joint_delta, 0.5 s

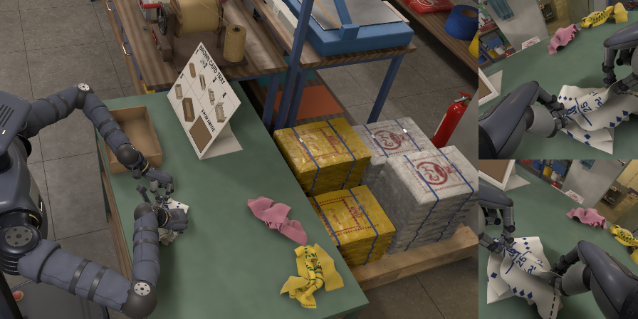R joints 79 41 -96 117 39 -63 88, 522 -71 880, 2 21 -98, 100 8 3, 0, tips 17 34 125, 23 50 126, 7 48 126, -10 43 56, -22 42 51. L joints 74 42 -93 116 37 -57 89, 523 57 873, 1 -32 -95, -100 8 -4, 1, tips 16 -34 124, 24 -51 126, 6 -51 126, -10 -42 57, -22 -41 51. Torso joints 663. Base. Camera 226 -1037 2270, 33 62 -72, 93 -36 11

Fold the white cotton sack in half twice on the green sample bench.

R500500500500500500499500t501527489i498488494m498488493r500500500l501499501 L500501500500500500500549t498520500i500471500m500471499r500502510l501503508
